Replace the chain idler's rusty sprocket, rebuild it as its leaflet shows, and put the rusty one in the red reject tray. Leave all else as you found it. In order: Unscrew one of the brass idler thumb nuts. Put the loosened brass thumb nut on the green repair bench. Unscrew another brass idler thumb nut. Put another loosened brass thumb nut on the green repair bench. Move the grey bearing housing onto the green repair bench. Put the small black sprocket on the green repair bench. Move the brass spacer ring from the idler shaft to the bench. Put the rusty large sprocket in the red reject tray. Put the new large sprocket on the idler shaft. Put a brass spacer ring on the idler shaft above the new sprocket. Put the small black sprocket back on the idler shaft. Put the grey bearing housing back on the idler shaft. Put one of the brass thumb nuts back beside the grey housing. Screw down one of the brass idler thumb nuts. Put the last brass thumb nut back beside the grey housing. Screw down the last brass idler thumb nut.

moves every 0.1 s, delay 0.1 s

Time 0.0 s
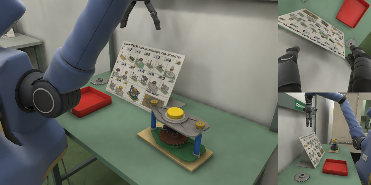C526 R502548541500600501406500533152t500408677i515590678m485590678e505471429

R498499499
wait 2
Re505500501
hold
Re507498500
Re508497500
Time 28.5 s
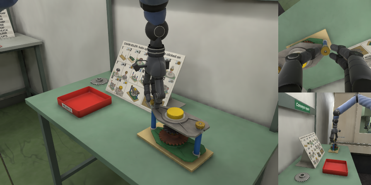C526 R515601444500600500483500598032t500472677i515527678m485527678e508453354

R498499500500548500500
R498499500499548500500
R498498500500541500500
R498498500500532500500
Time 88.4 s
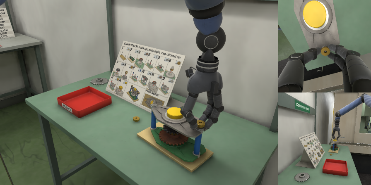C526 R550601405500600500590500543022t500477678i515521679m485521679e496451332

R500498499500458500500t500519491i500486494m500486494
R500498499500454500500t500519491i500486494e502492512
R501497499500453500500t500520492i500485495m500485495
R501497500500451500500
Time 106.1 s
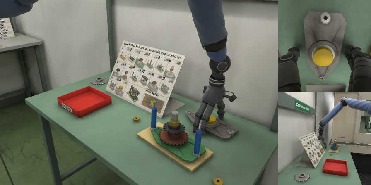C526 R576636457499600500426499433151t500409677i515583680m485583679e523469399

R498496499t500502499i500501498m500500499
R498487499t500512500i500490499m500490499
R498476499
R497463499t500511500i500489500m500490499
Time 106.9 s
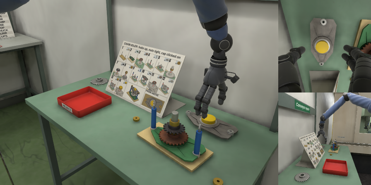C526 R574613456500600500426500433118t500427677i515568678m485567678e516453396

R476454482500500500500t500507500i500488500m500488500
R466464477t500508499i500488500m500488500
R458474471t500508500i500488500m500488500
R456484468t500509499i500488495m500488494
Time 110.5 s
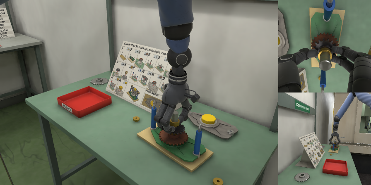C526 R532619425500600500426500433036t500469659i515528660m485527660e506438375

Rt500509497i500493498m500495498
R499495499t500509497i500492498m500494498
R499486499t500509497
R499473499i500491497m500493498
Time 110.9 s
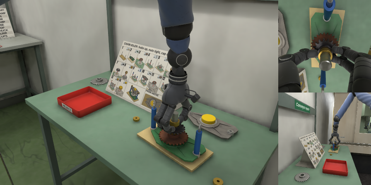C526 R532619425500600500426500433035t500470658i515528660m485527660e506438375

R499459498
R499449497
R499446498e472468495
R497447499500502500500e471470495
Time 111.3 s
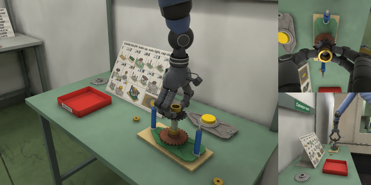C526 R532601425500600500426500433034t500471658i515528660m485527660e497426371

R493450499500506500500e472474491
R489461497500511500500e477481489
R485478494500514501500
R483492493500516501500e497503484
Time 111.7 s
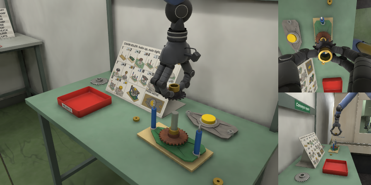C526 R529583424501600500419501442034t500471658i515528660m485527660e483413367

R483498492500516500500e503513474
R483501492500516500500e505515474
R483500492500516500500e503510483
R482500493500516500500e501505491
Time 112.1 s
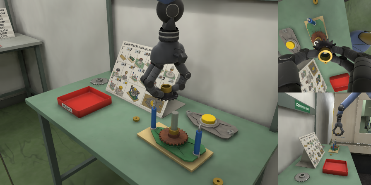C526 R522583421500600501407501463034t500471658i515528660m485527660e481415357

R482501494500516500500e500504494
R482502494499516501500e501505494
R482502494499516501500e502505494
R483502493500516500500e501504494
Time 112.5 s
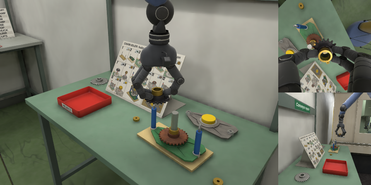C526 R515585418500600500401500487034t500471658i515528660m485527660e480416352

R483501492500516500500
R482505492500516500500
R482513493500516500500
R483525494500515501500
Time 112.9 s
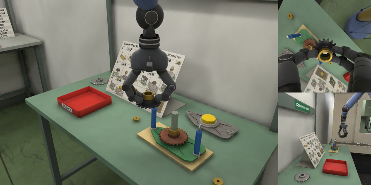C526 R507588415501600500401501512034t500471658i515528660m485527660e479417349

R485538493500515501500
R487545494500513500500
R488547495500512499500
R489544495500510499500
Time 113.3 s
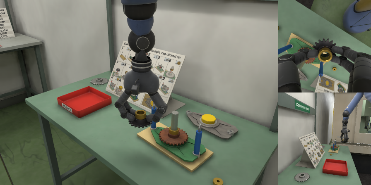C526 R502606413500600500405500532034t500471658i515528660m485527660e489427350

R491539496500507500500e529532516
R494534497500505500500e525526521
R495531497500504500500e522525518
R495528498
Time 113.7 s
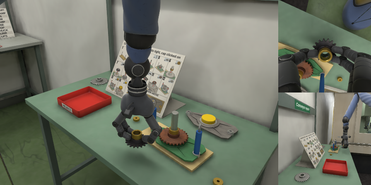C526 R499624411500600500410500543034t500471658i515528660m485527660e502441356

R496528500500501499500
R497525500
R498518501500501500500
R498510500
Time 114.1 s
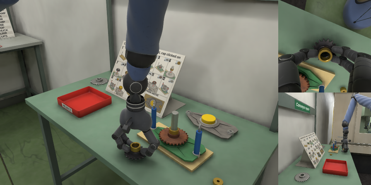C526 R498636411500600500410500544034t500471658i515528660m485526660e510452361

hold
hold
R499500500t500507498i500493498m500495498
Rt500502499i500498499m500498499
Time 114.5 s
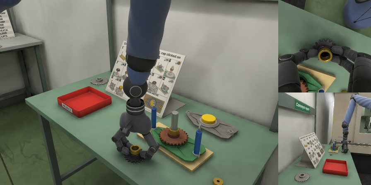C526 R498638411500600500411500545034t500470658i515528660m485526660e512454362

Rt500499500i500501500m500501500
R499497500t500498500i500502500m500502500
R499489500t500497500i500503500m500504500
R499478500t500496500i500504500m500505500
R500465500m500505500
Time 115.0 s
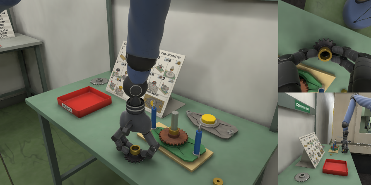C526 R498637411500600500410500545039t500468659i515530660m485529660e511453362

R500456500
R501451501500498500500
R503449503500495500500e469463485
R508448504500491500500
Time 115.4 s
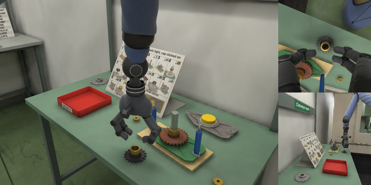C526 R498619411500600500410500544046t500465659i515533660m485533660e500438357

R511450504500488500500
R513455505500486500500
R515464506500484501500
R516477507500483501500
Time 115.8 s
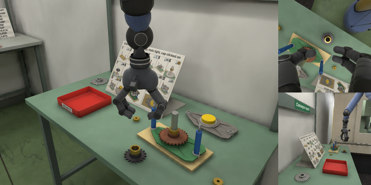C526 R503598413501600500404501528046t500465659i515534660m485533660e485422352

R517488508500484500500
R516494508500484500500
R516496507500484500500
R515496506500484500500
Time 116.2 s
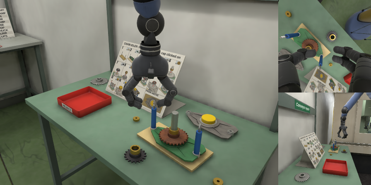C526 R510592416500600500400500504046t500465659i515534660m485533660e483418353

R515496506500484500500
R514495507500484500500
R515495507500484499500
R515495507500484499500
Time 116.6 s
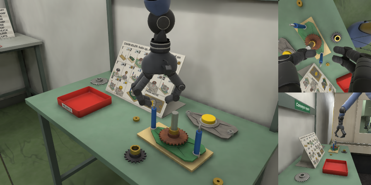C526 R517591419500600500402500479046t500465659i515534660m485533660e484418357

R516495506501484499500
R515495506501484500500
R515495506500484500500
R514496506500485500500
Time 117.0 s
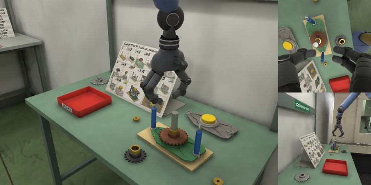C526 R524589422500600501410500456046t500465659i515534660m485533660e485418360

R514497506500485499500
R512502505500487499500
R509508504500490500500
R505513502500494500500
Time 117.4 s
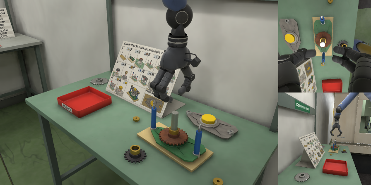C526 R531589424500600500422500437046t500465659i515534660m485533660e487419364

R502515500
R499509499
R498502499
hold
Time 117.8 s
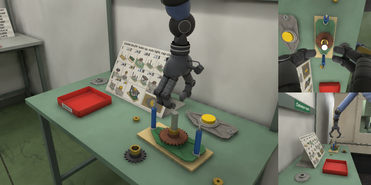C526 R532595425500600500426500433046t500465659i515534660m485533660e492422367

hold
hold
hold
hold
R500509499
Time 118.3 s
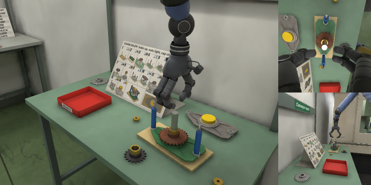C526 R532595425500600500426500433046t500465659i515534660m485533660e492422366

R500520499
R499532500501499500500
R499539500
R498543500
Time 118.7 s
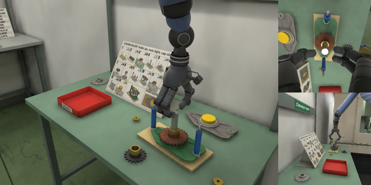C526 R532606425500600501426500433046t500465659i515534660m485533660e497428368

R498541501
R498532499
R498522498
R498510498
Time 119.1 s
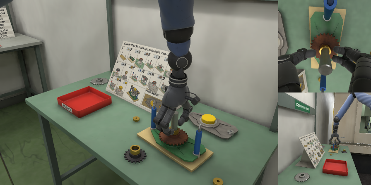C526 R533622425500600501426500432046t500465659i515534660m485533660e507441371

R499502499
hold
hold
Rt500503500i500496500m500496500
Rt500511500i500488500m500488500
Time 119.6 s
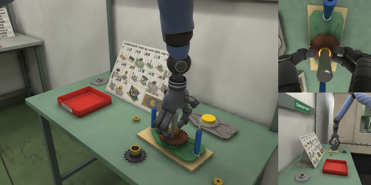C526 R532624425500600501426501432046t500465659i515534660m485533660e508443372

Rt500510500i500488500m500488500
Rt500512500i500488500m500488500
Rt500498500i500500499m500501500
Rt500500498i500499498m500500499
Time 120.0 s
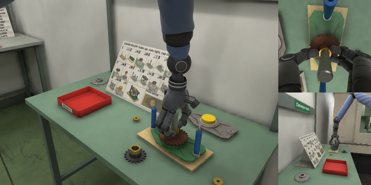C526 R532624425500600501426501433027t500474659i515524661m485523661e508443372

Rt500503496i500497497m500498497
Rt500505496i500496497m500496497
Ri500496498
Rt500506498i500493498m500494498
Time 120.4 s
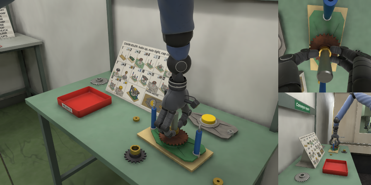C526 R532624425500600501426501433027t500473657i515524659m485523659e508443372

Rt500506499
Rm500495499
hold
R499497499
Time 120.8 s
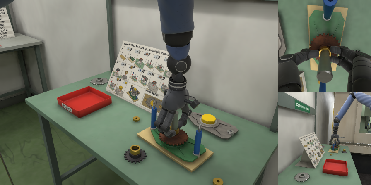C526 R532624425500600501426501433027t500474658i515523660m485522660e508443372

R499490500
R499480500
R498467499
R498456499
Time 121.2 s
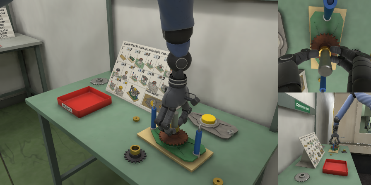C526 R533620425500600501426501433027t500474658i515523660m485522660e506440371

R499450499
R500449499
R499451496
R498456491
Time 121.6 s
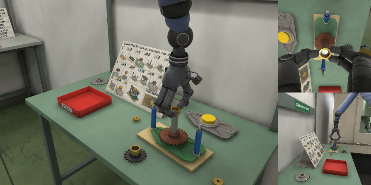C526 R532600425501600501426501433026t500474658i515523660m485522660e495426367

R493469479
R487483467
R482497459
R481505455
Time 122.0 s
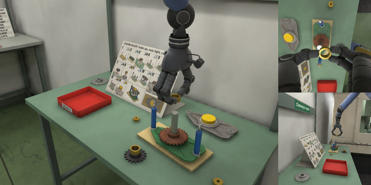C526 R529587417500600501426501433026t500474658i515523660m485522660e482416360

R481510455
R482514457499500500500
R485525466
R488537475
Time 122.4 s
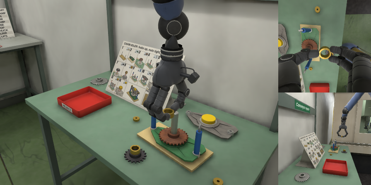C526 R522592398500600501426501432026t500474658i515523660m485522660e477414351

R493545484
R497549490
R497549495
R497545497
